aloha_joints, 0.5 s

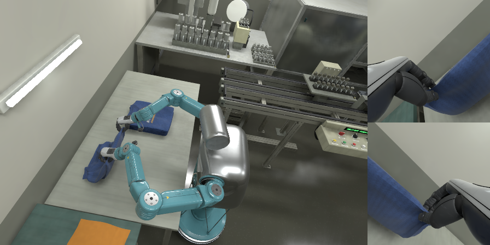R joints 105 29 -83 95 47 -75 66, 656 -100 224, 26 2 -96, 96 6 26, 1, tips 18 36 124, 21 55 125, 5 50 127. L joints 119 31 -102 97 55 -65 76, 655 120 223, 26 -1 -97, -97 2 -26, 3, tips 15 -34 125, 22 -51 126, 3 -52 125. Torso joints 224. Base. Camera 271 672 1219, 1 -69 -73, -98 -15 13
[2.085, 0.549, -1.789, 1.687, 0.959, -1.136, 1.319, 0.03, 0.015, -0.034, 0.125, 0.022, -0.051, 0.126, 0.003, -0.052, 0.125, 1.830, 0.513, -1.442, 1.661, 0.817, -1.303, 1.147, 0.01, 0.018, 0.036, 0.124, 0.021, 0.055, 0.125, 0.005, 0.050, 0.127, 0.224, 0.000, 0.000, 0.000]

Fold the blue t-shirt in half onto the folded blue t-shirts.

[2.145, 0.493, -1.767, 1.528, 1.015, -1.094, 1.211, 0.00, 0.018, -0.065, 0.111, 0.019, -0.031, 0.116, 0.005, -0.042, 0.120, 1.893, 0.463, -1.398, 1.510, 0.838, -1.260, 1.046, 0.01, 0.019, 0.065, 0.111, 0.020, 0.038, 0.118, 0.005, 0.038, 0.120, 0.224, 0.000, 0.000, 0.000]
